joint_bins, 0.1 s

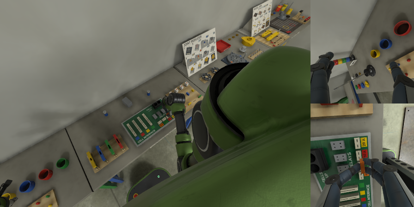R joints 32 -10 110 18 -70 145, 395 -390 90, -11 -2 -99, -99 -1 11, 2, tips 0 -10 144, 12 10 146, -12 10 146. L joints 36 1 120 0 -109 0, 473 511 248, 63 47 -62, -50 -37 -78, 126, tips 0 75 145, 12 -74 147, -12 -74 147. Torso joints 775. Base. Head -37 57. Camera 88 -41 927, 43 -33 -84, -60 -80 0

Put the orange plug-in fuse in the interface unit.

119 125 128 123 133 137 0 128 128 128 128 128 128 128 128 128 128 128 128 128 128 128 255 128 128 128 128 128 128 128 128 128 128 128 128 128 128 128
